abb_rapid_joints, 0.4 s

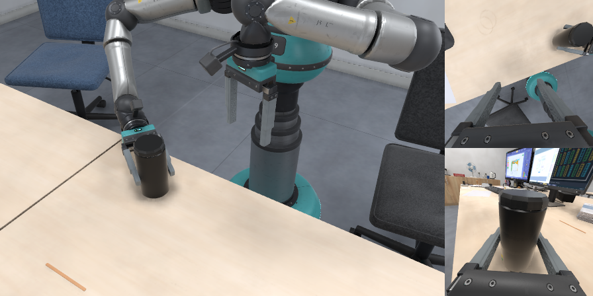R joints 67 61 -109 100 -131 -25 17, 456 -97 56, 55 81 -21, 83 -56 0, 68. L joints 104 36 -83 94 102 -104 -137, 417 117 249, 0 0 -100, -30 -95 0, 80. Torso joints 129. Camera 958 402 689, -66 -42 -63, -53 85 0
T_ROB_R: MoveAbsJ [67.1,61.0,-109.2,99.6,-131.1,-24.9,16.7], vmax, fine, tool0;
T_ROB_R: g_MoveTo 68.1;
T_ROB_L: MoveAbsJ [103.6,36.3,-82.6,94.1,102.4,-104.1,-137.4], vmax, fine, tool0;
T_ROB_L: g_MoveTo 79.6;
Set_torso [129.3];

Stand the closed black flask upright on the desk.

T_ROB_R: MoveAbsJ [66.8,60.8,-109.1,99.3,-131.1,-25.2,16.5], vmax, fine, tool0;
T_ROB_R: g_MoveTo 78.3;
